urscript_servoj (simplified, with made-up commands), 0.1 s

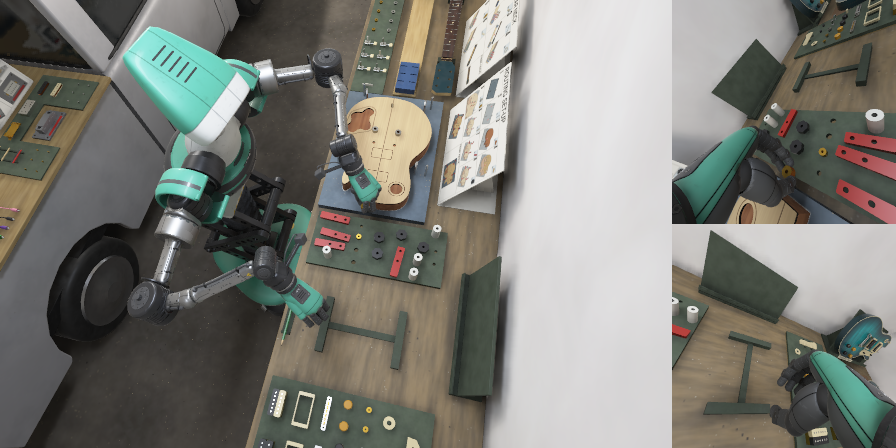R joints 114 92 -85 119 72 -86 51, 453 -417 207, -1 1 -100, 91 -42 -1, 28, tips 15 25 124, 21 68 125, 4 69 125, -12 69 122, -27 71 109. L joints 97 28 -85 102 68 -64 38, 510 -52 111, 0 0 -100, -76 65 0, 11, tips 15 -33 124, 24 -58 125, 7 -59 125, -11 -43 56, -22 -42 51. Torso joints 233. Base. Camera 656 -664 1303, -16 40 -90, 97 22 -8
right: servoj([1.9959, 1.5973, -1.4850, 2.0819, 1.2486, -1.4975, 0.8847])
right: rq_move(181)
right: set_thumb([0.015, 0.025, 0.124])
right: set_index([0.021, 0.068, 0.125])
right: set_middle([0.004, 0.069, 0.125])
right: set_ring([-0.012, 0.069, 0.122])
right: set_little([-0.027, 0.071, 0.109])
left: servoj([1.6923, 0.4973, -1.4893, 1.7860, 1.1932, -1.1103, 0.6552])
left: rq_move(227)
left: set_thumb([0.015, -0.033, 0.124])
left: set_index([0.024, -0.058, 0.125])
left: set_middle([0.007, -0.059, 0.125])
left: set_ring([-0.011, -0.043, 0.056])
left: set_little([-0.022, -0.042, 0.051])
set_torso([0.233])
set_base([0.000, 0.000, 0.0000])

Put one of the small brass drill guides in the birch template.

right: rq_move(180)
right: set_thumb([0.015, 0.025, 0.125])
right: set_ring([-0.012, 0.070, 0.122])
right: set_little([-0.028, 0.072, 0.109])
left: servoj([1.6941, 0.6324, -1.4647, 1.8212, 1.2742, -1.1003, 0.5262])
left: rq_move(255)
left: set_thumb([0.016, -0.041, 0.122])
left: set_index([0.023, -0.054, 0.124])
left: set_middle([0.007, -0.055, 0.124])
left: set_ring([-0.011, -0.044, 0.055])
left: set_little([-0.021, -0.041, 0.051])
set_base([0.000, 0.000, -0.0003])
